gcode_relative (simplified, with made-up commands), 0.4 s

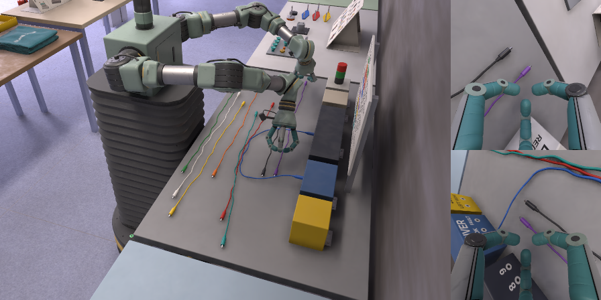R 589 -123 64, 5 -59 -81, -7 81 -59, 23, tips 0 -19 133, 17 10 133, -17 10 132. L 584 485 67, 6 59 -81, 7 80 59, 23, tips 0 19 133, 17 -10 133, -17 -10 133. Base. Camera 733 -1167 896, -25 74 -62, 95 32 1

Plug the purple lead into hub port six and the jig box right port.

T1 G91 G1 X0.1 Y0.4 Z-0.7 A-0.2 B-0.1 C-0.3 S23.0
T2 G91 G1 X-0.4 Y0.8 Z-1.9 A-0.2 B0.3 C0.3 S22.7
